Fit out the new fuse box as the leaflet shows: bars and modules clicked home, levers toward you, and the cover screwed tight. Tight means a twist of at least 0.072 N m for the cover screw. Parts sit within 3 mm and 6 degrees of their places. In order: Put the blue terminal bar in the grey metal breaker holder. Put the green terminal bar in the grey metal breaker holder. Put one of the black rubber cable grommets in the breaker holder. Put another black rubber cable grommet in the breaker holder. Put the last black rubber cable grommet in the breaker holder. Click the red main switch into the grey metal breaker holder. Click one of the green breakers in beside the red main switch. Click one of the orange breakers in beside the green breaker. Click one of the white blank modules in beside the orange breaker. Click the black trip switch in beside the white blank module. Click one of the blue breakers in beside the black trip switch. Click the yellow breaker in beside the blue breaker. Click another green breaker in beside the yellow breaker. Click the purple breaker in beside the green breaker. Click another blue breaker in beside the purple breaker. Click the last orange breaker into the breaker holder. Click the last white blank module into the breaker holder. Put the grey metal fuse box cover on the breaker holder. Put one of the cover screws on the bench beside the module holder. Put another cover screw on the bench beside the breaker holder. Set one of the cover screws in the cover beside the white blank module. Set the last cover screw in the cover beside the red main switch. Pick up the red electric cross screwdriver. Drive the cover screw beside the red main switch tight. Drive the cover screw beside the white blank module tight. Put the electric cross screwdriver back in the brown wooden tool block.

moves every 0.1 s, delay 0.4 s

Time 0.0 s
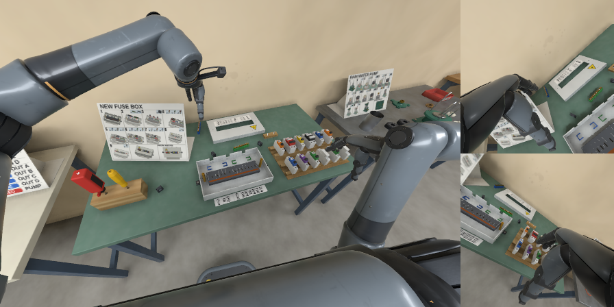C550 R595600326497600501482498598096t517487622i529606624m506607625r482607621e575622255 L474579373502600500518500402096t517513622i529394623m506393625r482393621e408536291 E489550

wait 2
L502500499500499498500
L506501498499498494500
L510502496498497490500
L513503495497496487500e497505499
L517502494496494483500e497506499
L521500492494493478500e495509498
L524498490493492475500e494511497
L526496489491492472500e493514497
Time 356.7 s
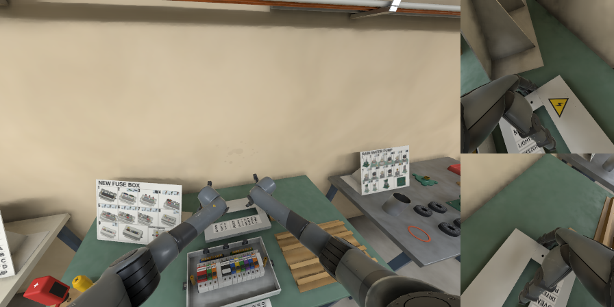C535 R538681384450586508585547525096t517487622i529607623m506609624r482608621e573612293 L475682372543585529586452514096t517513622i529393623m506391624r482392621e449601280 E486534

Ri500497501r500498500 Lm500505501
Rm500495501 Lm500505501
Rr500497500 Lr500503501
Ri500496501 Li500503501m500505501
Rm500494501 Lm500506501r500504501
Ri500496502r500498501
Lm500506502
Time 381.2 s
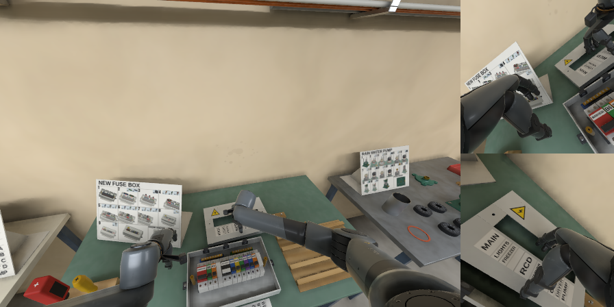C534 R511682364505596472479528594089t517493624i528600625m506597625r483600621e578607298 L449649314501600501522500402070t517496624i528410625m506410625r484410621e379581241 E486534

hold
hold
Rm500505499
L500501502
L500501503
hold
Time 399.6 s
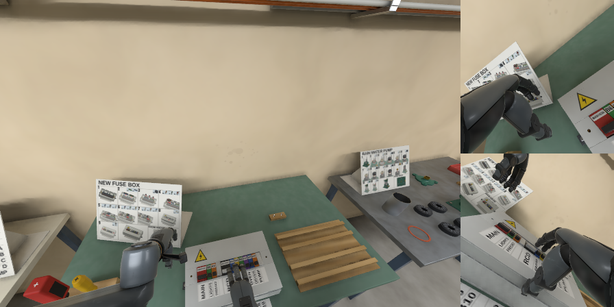C534 R506671294487586550482449584082t517498624i528596625m506596624r483596621e600615249 L449649315501600500522500402070t517496624i528410625m506410625r484410621e379580241 E486534

hold
R501498497499500499500
R504496494497499499500
R511492498493498500500t500501500
R517487505490498502500t500499500e523478509
R523483514488497503500e529468515
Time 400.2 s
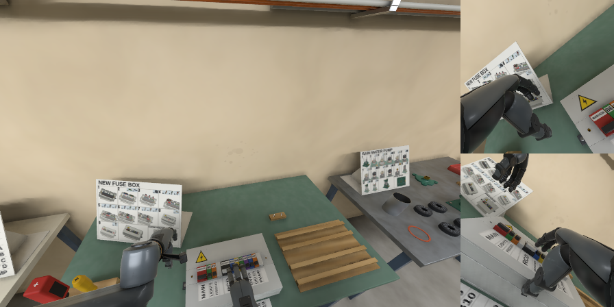C534 R506671294487586550482449584082t517497624i528596625m506596624r483596621e600615249 L449649315501600500522500402070t517496624i528410625m506410625r484410621e379580241 E486534

R526481519486496503500e531459519
R527481520485496503500
R526482521485496503500
R526491526486497504500
R527500532486498504500
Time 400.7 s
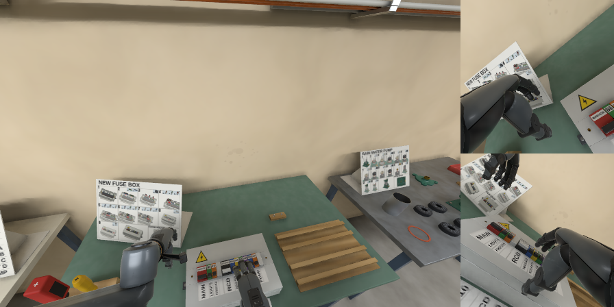C534 R515665297483593534479463591082t517498624i528596625m506596624r483596621e613601254 L449649315501600501522500402070t517496624i528410625m506410625r484410621e379580241 E486534

R528506535486499504500
R528506537486500504500
R529506537486500504500
R528506536486499504500
R527507536486499504500
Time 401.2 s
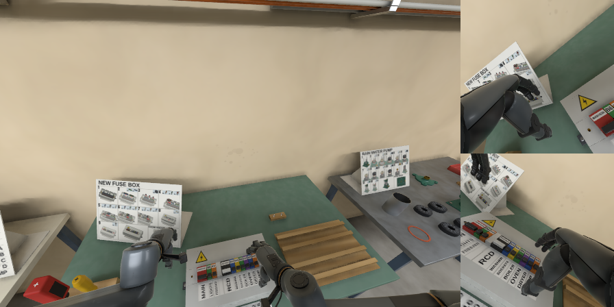C534 R529660310476597506475488596082t517498624i528596625m506596624r483596621e622576265 L449649315501600501522500402070t517496624i528410625m506410625r484410621e379580241 E486534

R526507536487499504500
R523505531489500503500
R518504524491500502500
R516504521492500502500
R511505516494500502500
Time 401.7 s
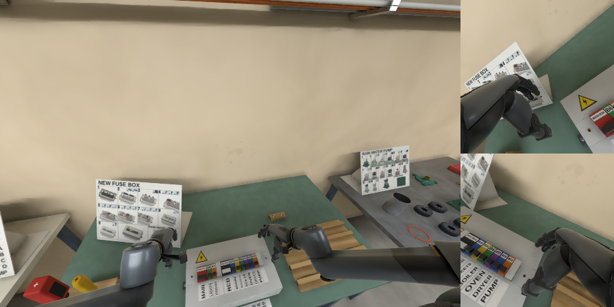C534 R543664329468593480474511596082t517498624i528596625m506596624r483596621e621563276 L449649315501600501522500402070t517496624i528410625m506410625r484410621e379580241 E486534

R504509507
R500514500
R498516496499500499500
R497516497
R495516496500500500500
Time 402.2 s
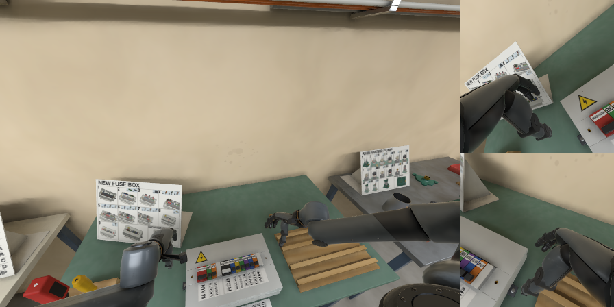C535 R551667340464587467472524593082t517498624i528596625m506596624r483596621e615557287 L449649315501600500522500402070t517496624i528410625m506410625r484410621e379580241 E486534

R495514497
R496511497 L499500500
R496508497
R497504496
R498500498
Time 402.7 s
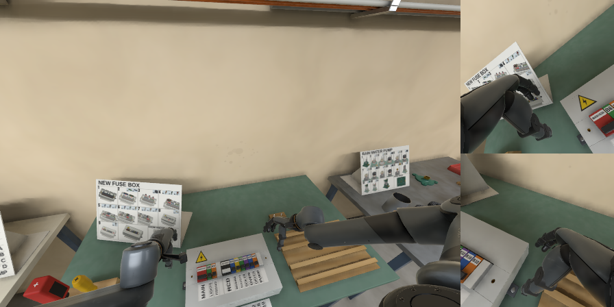C535 R550676338464587466472525593082t517498624i528596625m506596624r483596621e615565288 L449649315501600500522500402070t517496624i528410625m506410625r484410621e379580241 E486534

hold
hold
hold
R499500499
hold
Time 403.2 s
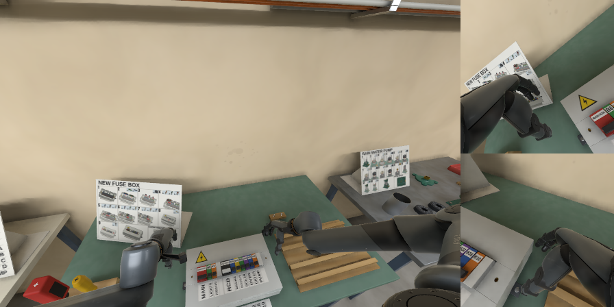C534 R548678337464587466472525593082t517498624i528596625m506596624r483596621e615568287 L448649315501600500522500402070t517496624i528410625m506410625r484410621e379580241 E486534

R498500498
hold
R498501498
hold
R499500498
R498499498
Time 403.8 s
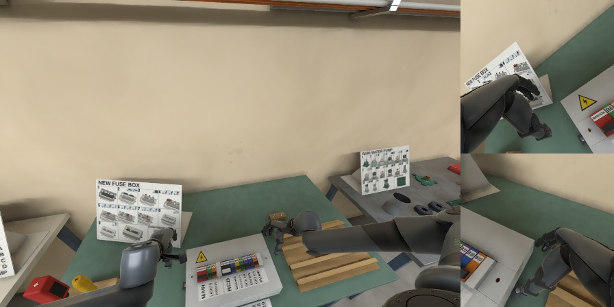C535 R548678337464587466472525593082t517498624i528596625m506596624r483596621e615569286 L448649315501600500522500402070t517496624i528410625m506410625r484410621e379580241 E486534

Ri500499500
R498500498
R498500498i500498499
hold
hold
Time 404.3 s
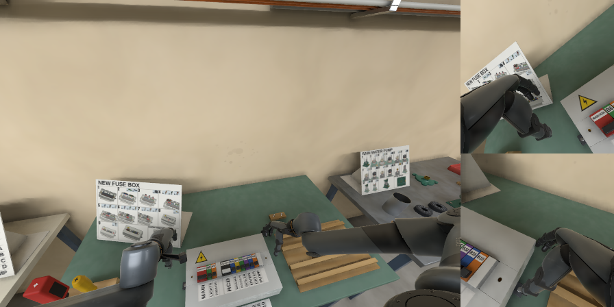C535 R547678336464587466472525593082t517498624i528597625m506596624r483596621e615569285 L448649315501600500522500402070t517496624i528410625m506410625r484410621e379580241 E486534

hold
R501499501i500498501
R504498503
R506496505
R508494507
R510488508i500501500
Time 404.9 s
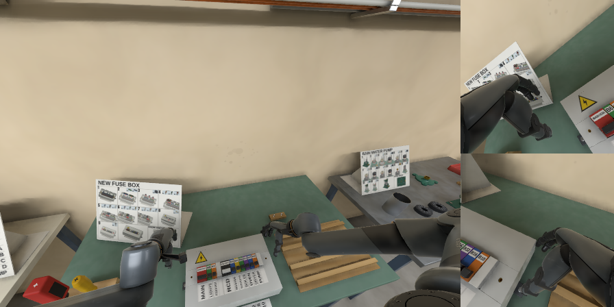C535 R547679336464587466472525593082t517498624i528596624m506596624r483596621e615569285 L448649315501600500522500402070t517496624i528410625m506410625r484410621e379580241 E486534

R511482510
R511481511
R510483512501500498500
R508491517505500494500
R506499522509501490500
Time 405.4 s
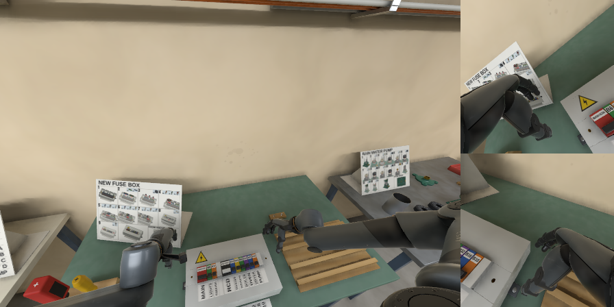C535 R551674339464587466472524593081t517498624i528595625m506596624r483596621e615562288 L448649315501600500522500402070t517496624i528410625m506410625r484410621e379580241 E486534

R507504524511502489500
R507504526512502488500
R506505526512502488500
R505505525511502488500
R505505524511502488500
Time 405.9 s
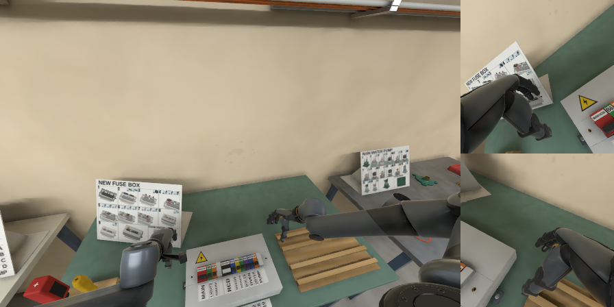C535 R555669348473593475475519595081t517498624i528595625m506596624r483596621e616562287 L448649315501600500522500402070t517496624i528410625m506410625r484410621e379580241 E486534

R505504525512502488500
R506504524511501488500
R506504524511501489500
R505504523511501489500e490516507
R504505519509501490500
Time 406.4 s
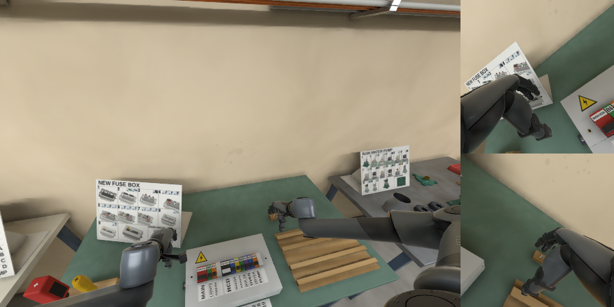C535 R559672362494600495481503598081t517498624i528595625m506596624r483596621e613573287 L448649315501600500522500402070t517496624i528410625m506410625r484410621e379580241 E486534

R502502512506501494500
hold
hold
R500500499
hold
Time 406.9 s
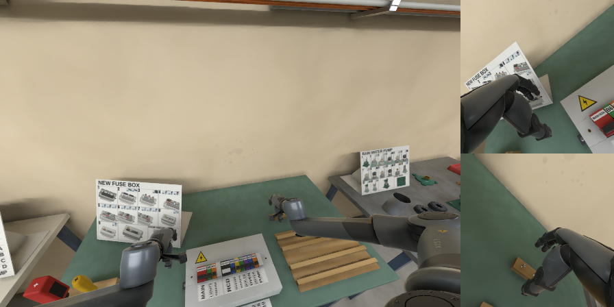C535 R562674374514598513482489598081t517498624i528596625m506596624r483596621e609581290 L448649315501600500522500402070t517496624i528410625m506410625r484410621e379580241 E486534

hold
R500501500
hold
hold
hold
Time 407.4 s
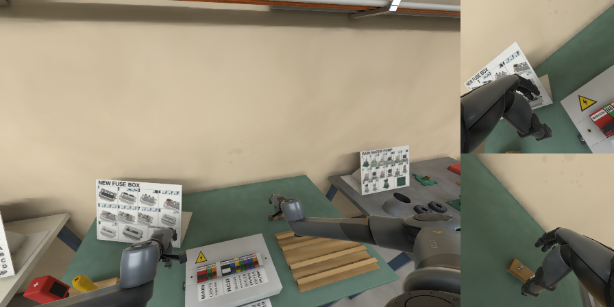C534 R562674375514598515483488598081t517498624i528596625m506596624r483596621e609581290 L448649315501600500522500402070t517496624i528410625m506410625r484410621e379580241 E486534

Rt500499500i500501500m500499500
Rt500497500i500503500m500488499r501493500
Rt500494499i500506500m500461483r503467492
Rt501492498i501508499m500454465r504448469
Rt501492498m500464459r503456452
Rm500485471r501479458
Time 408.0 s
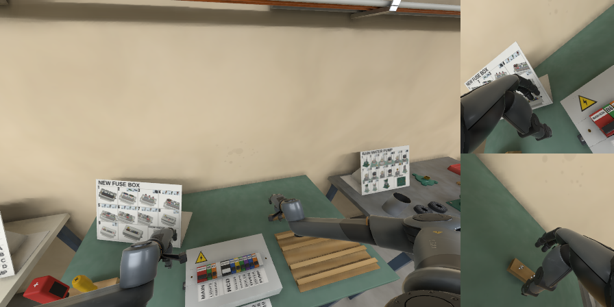C535 R562674375514598515483488598082t516497624i528597625m506593624r483595621e609581290 L448649315501600500522500402070t517496624i528410625m506410625r484410621e379580241 E486534

Rr500495476
Rt500499500i500501500m500498493
Rm500499495r500499496
Rr500500498
Rt500502501i500499501
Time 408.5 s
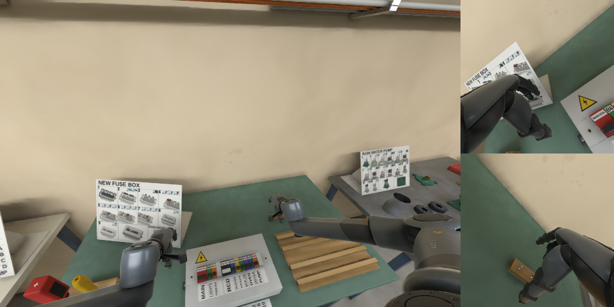C535 R562674375514598515483488598071t517487622i529605624m506544580r487541571e609581290 L448649315501600500522500402070t517496624i528410625m506410625r484410621e379580241 E486534

R499502500t499507502i499494501
R499506500t500512502i499489501
R500508499i499485501
R500508499t500511500i499487500
R500508500t500510500i499488500
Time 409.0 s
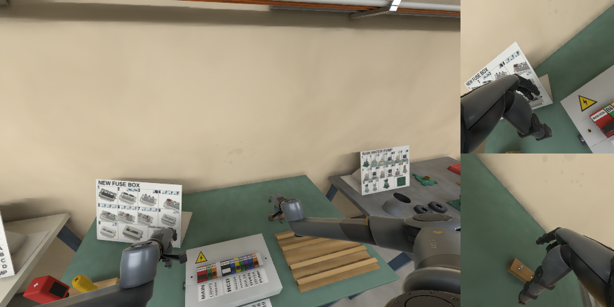C535 R562674375514598515483488598068t517489622i529603624m506543575r487540567e609582290 L448649315501600500522500402070t517496624i528410625m506410625r484410621e379580241 E486534

R500508500t500510500i499489500
R500508500t500512500i499488500
R500508500t500510500i499488500
R501506500t500509500i499488500
R500505500t500507500i499489500
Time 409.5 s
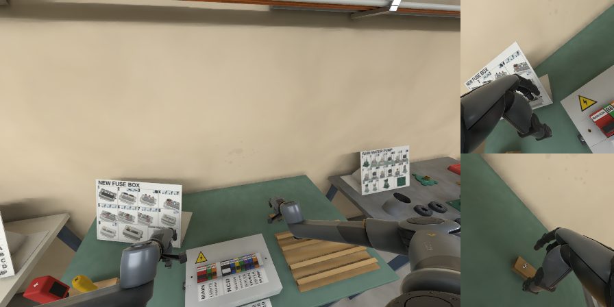C535 R562679375514598515483488598040t517506624i527582625m506543575r487540567e607585290 L448649315501600500522500402070t517496624i528410625m506410625r484410621e379580241 E486534

R500504500t500508500i500494500
R500504500t500510500i500496500
R500504500t500501499i500497499
R500504499t500504499i499493498m500500498r500500498
R500504500t500503500i500501500m500501500r500500499
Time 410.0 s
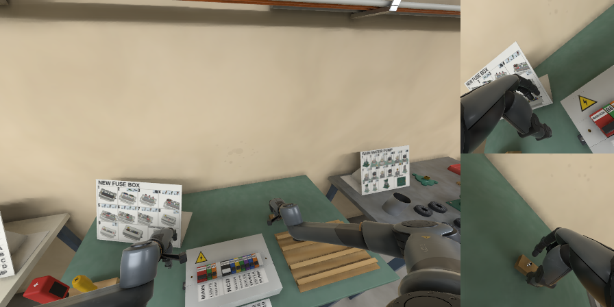C535 R562682375514598515483488598018t517520624i525565625m506543575r487540567e606587290 L448649315501600500522500402070t517496624i528410625m506410625r484410621e379580241 E486534

R500504500t500503500i500499500
Rt500506499i500497499m500500498r500500499
Rt499500500i500502500m500499500
R500500500t499501500m500500501r500500501
Rm500500502
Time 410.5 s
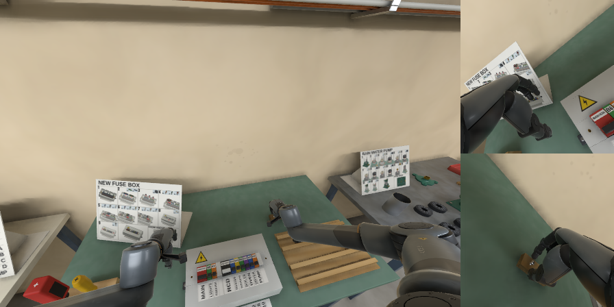C535 R562684375514598515483488598010t517526624i525562624m506544574r487540566e605589290 L448649315501600500522500402070t517496624i528410625m506410625r484410621e379580241 E486534

hold
hold
R500501500
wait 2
R500500500
hold
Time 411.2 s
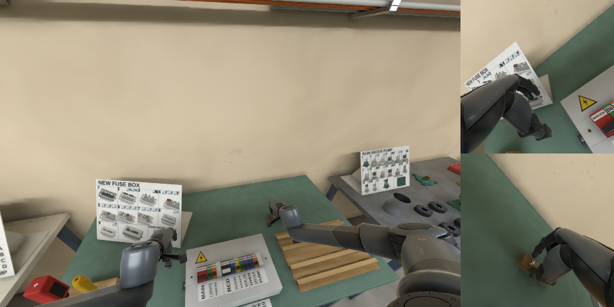C535 R562685375514598515483488598009t516528623i525564624m506544575r487540566e605589289 L448649315501600500522500402070t517496624i528410625m506410625r484410621e379580241 E486534

Rt500501500
Rt501505500i500497500
hold
Ri500497500
Rt500504500i500497500
Rt500504500i500497500
Rt500504500i500496500
Rt500501500i500499500
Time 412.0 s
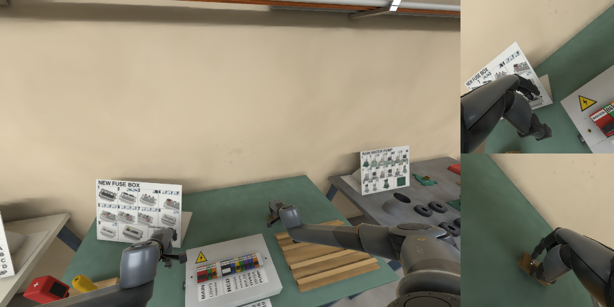C534 R562685375514598515483488598004t517532623i525562624m506544575r487540566e605589290 L448649315501600500522500402070t517496624i528410625m506410625r484410621e379580241 E486534

Rt501504498i500496498m500500498r500500499
Rt501506498i500494498m500500497r500500497
hold
Rm500500497r500500497
Rm500500497r500500497
Rm500500497r500500497
hold
Rm500500497r500501497
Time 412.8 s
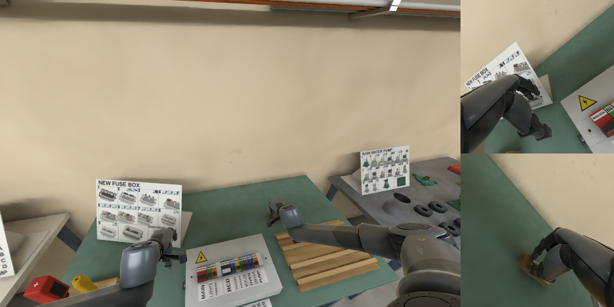C534 R562685375514598515483488598002t517534623i525560625m506544572r487540564e605589290 L448649315501600500522500402070t517496624i528410625m506410625r484410621e379580241 E486534

hold
hold
Rm500501498r500501499
hold
hold
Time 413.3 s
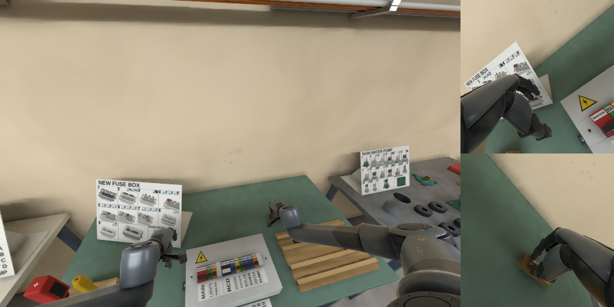C534 R562685375514598515483488598002t517534623i525560625m506544567r487541559e605589290 L448649315501600500522500402070t517496624i528410625m506410625r484410621e379580241 E486534

hold
hold
hold
hold
R500500500
R500499500
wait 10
R500498500
hold
R500499500
Rt501506499i500497499
Rt500502500i500499500
Rm500499502r500500501
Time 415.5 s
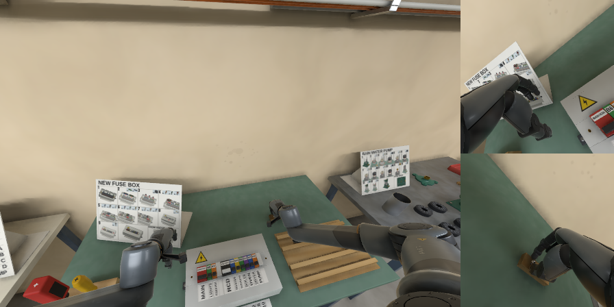C535 R562684375514598515483488598000t517535623i524556624m506545565r487542558e605589289 L448649315501600500522500402070t517496624i528410625m506410625r484410621e379580241 E486534

Ri500498499r500499502
Ri500497499m500499502
Rt501502499r500499502
Rm500500501
Rr500500501
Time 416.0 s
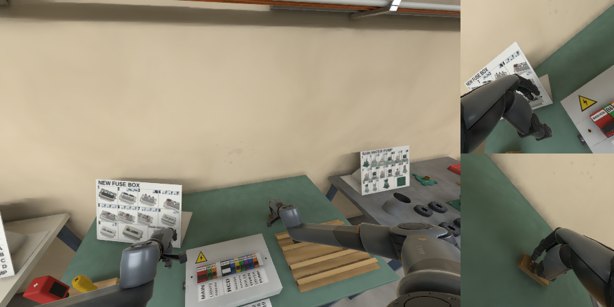C535 R562684375514598515483488598000t516536623i524557624m506544567r487542559e605589289 L448649315501600500522500402070t517496624i528410625m506410625r484410621e379580241 E486534

hold
hold
R500498500
R500497500
R500496500
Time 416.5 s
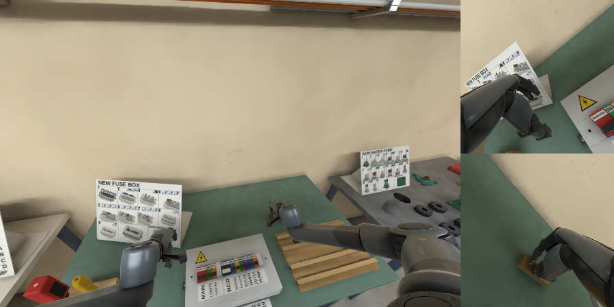C535 R562684375514598515483488598000t517536623i524557624m506544568r487541561e605589289 L448649315501600500522500402070t517496624i528410625m506410625r484410621e379580241 E486534

R500496500
R500495500
R500495500
R500495500
R500496500
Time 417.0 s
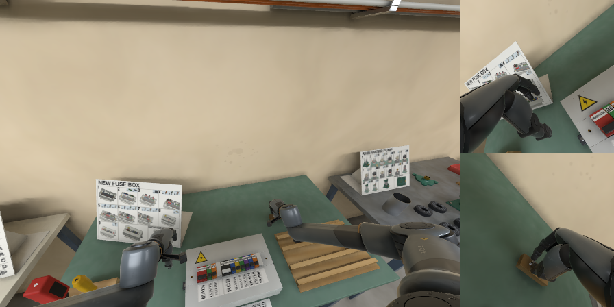C535 R562683375514598515483488598000t517536623i524557624m506544568r487541561e606588289 L448649315501600500522500402070t517496624i528410625m506410625r484410621e379580241 E486534

R500495500
R500493500
R500491500
R500491500
R500492500
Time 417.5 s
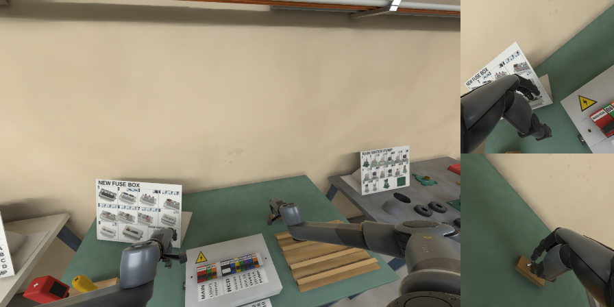C535 R562681375514598515483488598000t517536623i524557624m506544568r487541561e607586289 L448649315501600500522500402070t517496624i528410625m506410625r484410621e379580241 E486534

R500493500
R500495500
hold
hold
hold
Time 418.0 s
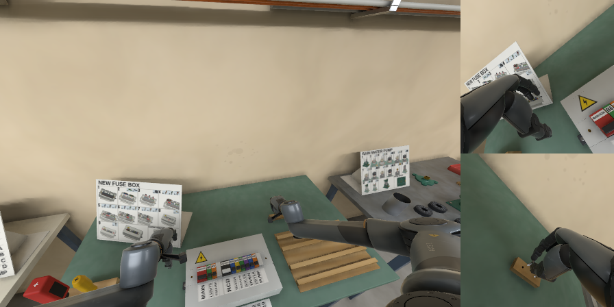C535 R562676375514598515483488598000t517536623i524557624m506544568r487541561e608584289 L448649315501600500522500402070t517496624i528410625m506410625r484410621e379580241 E486534

R499494496e503492501
R497486492
R495480489
R494479486
R493479484
R492482481
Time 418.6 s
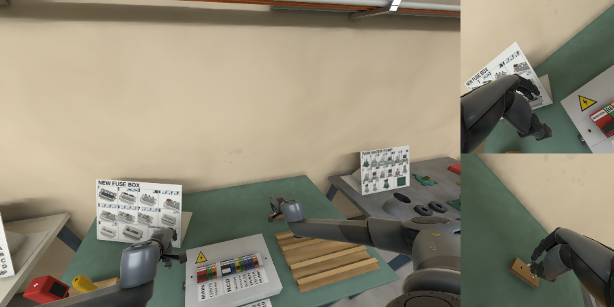C535 R562674374514598515483488598000t517536623i524557624m506544568r487541561e610580289 L448649314501600500522500402070t517496624i528410625m506410625r484410621e379580241 E486534

R489488475
R486495469t501503500i500496499
R485498465t501504499i499495498m500500499r500500499
R485499464t501505499r500501498e504498494
R485500464m500500498
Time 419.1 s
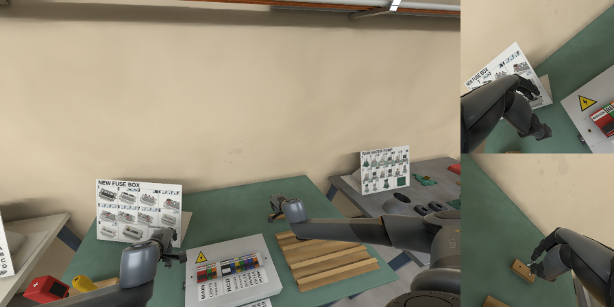C535 R558663365514598515483488598000t517536623i524557624m506544568r487541561e614573286 L448649315501600500522500402070t517496624i528410625m506410625r484410621e379580241 E486534

R484500464t501505498i500497499r500501498
R484500463t500503499m500501498
R485499464t499498501i500505502m500500509r500498508
R485500465t499499502i500501502m500500509
R485500466t500500502
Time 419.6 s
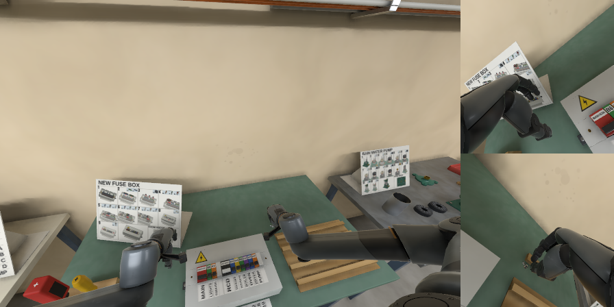C534 R550662346514598515483488598000t517540622i524553623m506544567r487542559e616574282 L448649315501600500522500402070t517496624i528410625m506410625r484410621e379580241 E486534

R487501471t500503501i500497501
R491502477t500504500i499495500e498507498
R495504484t501505499i500496499r500500499
R497505490t501508497i500492497m500500497r500500497
R498507492t501506498i500495498
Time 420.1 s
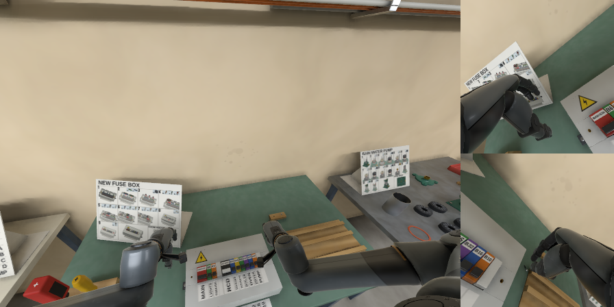C534 R542662328514598515483488598000t517539624i524555625m506544575r487540567e616579279 L448649315501600500522500402070t517496624i528410625m506410625r484410621e379580241 E486534

R498506493t501507498i500493498m500500497r500500497
R498505493t501507498i499492498m500500497r500500497
R498504494i499493497m500500497r500500497
R499503497t501504499i500496498m500500497r500501498
Rt501500500i500499500m500499500r500501501
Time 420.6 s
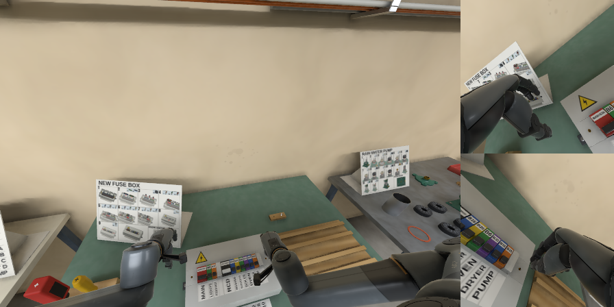C535 R539665320514598515483488598000t516542624i524552625m506544572r487540564e615583278 L448649315501600500522500402070t517496624i528410625m506410625r484410621e379580241 E486534

Rm500500503r500500503
Rm500500504r500500504
Rm500500504r500500503
Rt501503499r500500502
Rm500500502r500500502
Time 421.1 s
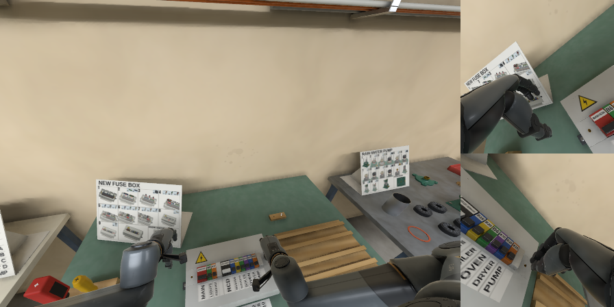C535 R539667319514598515483488598000t515540624i524550625m506544569r487541562e615584277 L448649315501600500522500402070t517496624i528410625m506410625r484410621e379580241 E486534

hold
Rt501503499i500498499
Rt501504499
hold
Rt501504499r500500499
Rt501503499i500501500
Rr500499500
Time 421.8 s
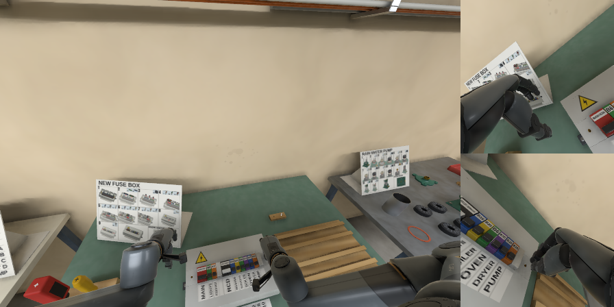C535 R539667319514598515483488598000t516540624i524550625m506544575r487541567e615584277 L448649315501600500522500402070t517496624i528410625m506410625r484410621e379580241 E486534

hold
Rt502504499r500500501
hold
hold
hold
hold
hold
hold
hold
hold
Rr500500499
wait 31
Ri500501500
Rt501505499i500501500
Ri500501500
Rt501504499
hold
Rt502503499
Rr500500501
Rt502504499
Ri500501500
Ri500500501
Rr500500499
Rt502506499i500498499
Rt502509497i500493497m500500497r500500497
